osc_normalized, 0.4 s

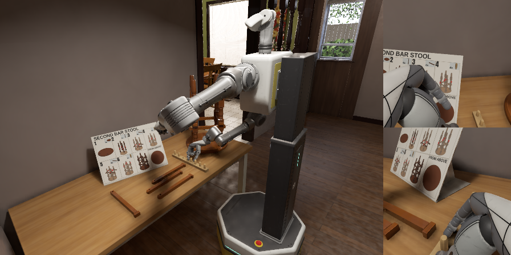R 436 161 639, -8 56 -82, 99 16 1, 14, tips 15 29 134, 16 71 135, 7 47 80, -11 43 71. L 463 318 885, 5 -57 -82, -100 -9 0, 13, tips 15 -30 134, 17 -72 135, 7 -47 80, -11 -43 71. Base. Camera -406 1141 1411, 60 -70 -39, -77 -63 -4

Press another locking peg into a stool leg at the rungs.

[0.000, 0.000, 0.000, 0.000, 0.000, 0.000, 0.89, 0.007, 0.038, -0.002, -0.002, -0.026, -0.004, 0.000, 0.000, 0.000, 0.000, 0.000, 0.000, 0.000, 0.000, 0.000, 0.000, 0.000, 0.000, 0.74, 0.000, 0.000, 0.000, 0.000, 0.000, 0.000, 0.000, 0.000, 0.000, 0.000, 0.000, 0.000, 0.000, 0.000, 0.000]
